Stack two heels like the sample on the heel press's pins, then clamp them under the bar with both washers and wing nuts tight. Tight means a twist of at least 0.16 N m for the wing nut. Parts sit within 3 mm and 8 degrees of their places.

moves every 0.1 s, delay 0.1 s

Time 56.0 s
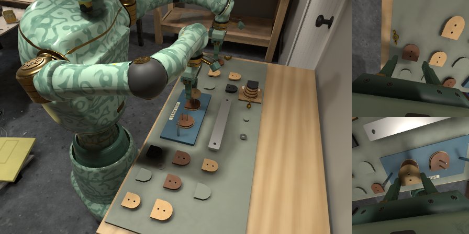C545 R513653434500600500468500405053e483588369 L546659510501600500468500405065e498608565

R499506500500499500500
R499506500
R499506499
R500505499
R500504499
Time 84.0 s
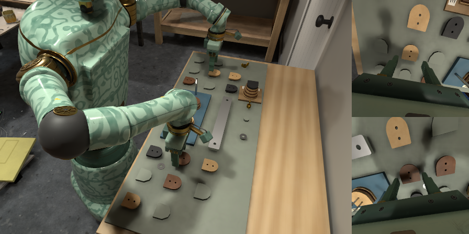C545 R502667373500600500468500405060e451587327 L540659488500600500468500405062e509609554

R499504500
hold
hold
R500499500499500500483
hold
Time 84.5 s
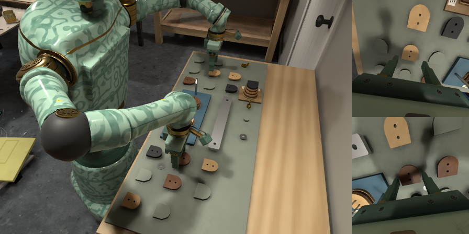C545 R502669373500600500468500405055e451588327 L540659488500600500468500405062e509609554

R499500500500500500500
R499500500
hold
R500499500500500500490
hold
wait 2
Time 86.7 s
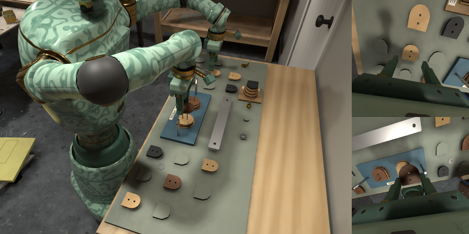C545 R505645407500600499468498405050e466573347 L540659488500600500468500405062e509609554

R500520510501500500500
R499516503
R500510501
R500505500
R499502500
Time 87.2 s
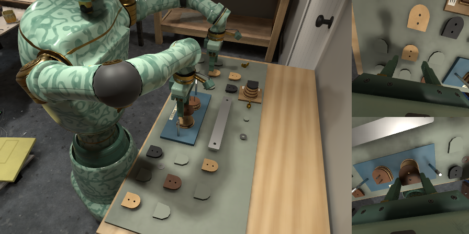C545 R506653412499600499468499405050e471578351 L540659488500600500468500405062e509609554

hold
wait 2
R500500500
R499502500
R498504501
R498505501500499499500
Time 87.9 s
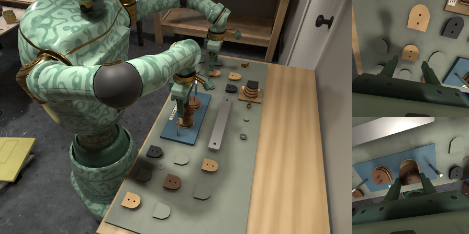C545 R505654412500600500468499405050e472579350 L540659488500600500468500405062e508609554

R499506500
R499506500500500500500
R499505500
R500504500
R500504500
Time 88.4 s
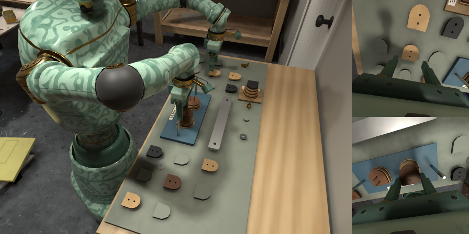C545 R505657412500600499469499405050e472580350 L540659488500600500468500405062e508609554

R499504499
R499504499
R499504500
R499505500
R499506500
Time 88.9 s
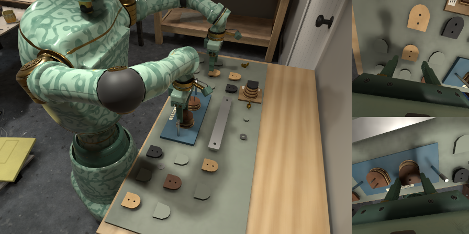C545 R505660412500600500469500405050e473582350 L540659488500600500468500405062e509609554

R499506500
R499505500
R499503500
hold
hold
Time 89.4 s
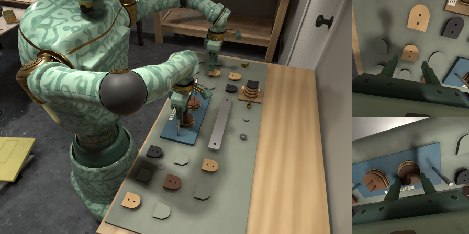C545 R505662412500600500469500405050e473583350 L540659488500600500468500405062e508609554

R499500500
hold
R499500500500500500515
R499500500500500500509
hold
R500499500
hold
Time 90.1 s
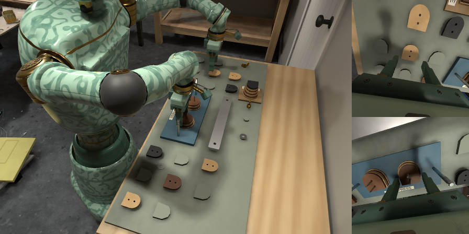C545 R505663412500600500469500405059e473583350 L540659488500600500468500405062e508609554

hold
hold
R499493501
R499485501
R499475499
R499469497
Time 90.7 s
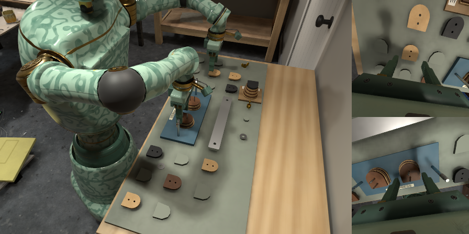C545 R505658412500600499469500405059e473582350 L540659488500600500468500405062e508609554

R498465486
R497467473
R494479461
R492492454
R491499451
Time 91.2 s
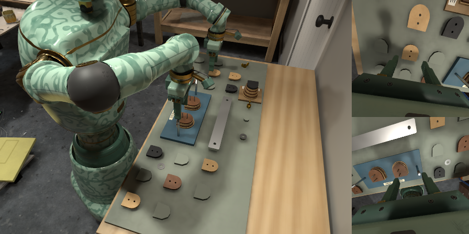C545 R503644399500600500469500405059e463574343 L540659488500600500468500405062e508609554

R491503450
R491507450
R491510451e469506478
R491512451
R492513452
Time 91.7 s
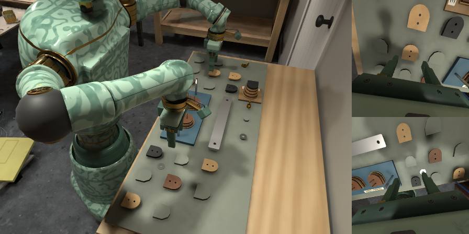C545 R499647373500600500469500405059e446577327 L540659488500600500468500405062e509609554

R492514456
R492515462
R494517472
R496517482499499500500
R498514491
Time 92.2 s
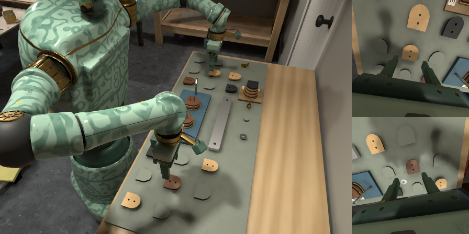C545 R495655353500600500469500405059e433583320 L540659488500600500468500405062e509609554

R499509497
R499505499
hold
R500501500
R500500500
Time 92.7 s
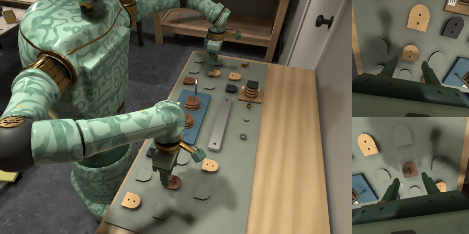C545 R495659352500600500469500405059e433585319 L540659488500600500468500405062e509609554

hold
hold
L500504501500500500497
L500510501500499500505
L501514501
L501515501
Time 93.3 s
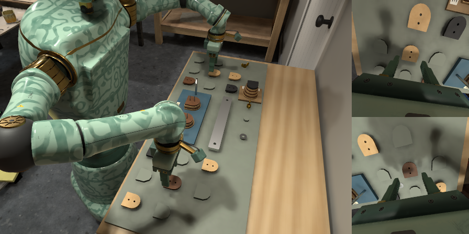C545 R495659351500600499469500405059e433585319 L540661488500600500469500405057e508610554

L500513500
L499510500
L499506501
L500503501
hold
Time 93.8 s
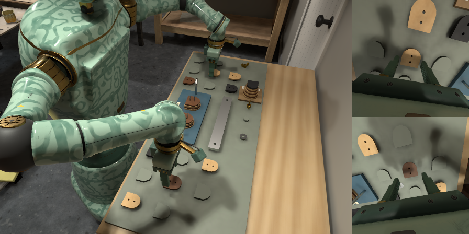C545 R495659351500600499469500405059e433585319 L540667489500600500469500405057e508613554

L499500500
L499500500500500500483
hold
hold
hold
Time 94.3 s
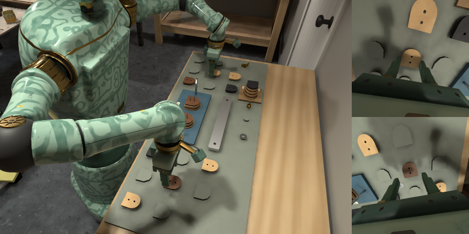C545 R495659352500600499469500405059e433585319 L540668489500600500469500405047e508613554

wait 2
L500493500500500500490
L499486500
L498477496
L495470491
L490468479
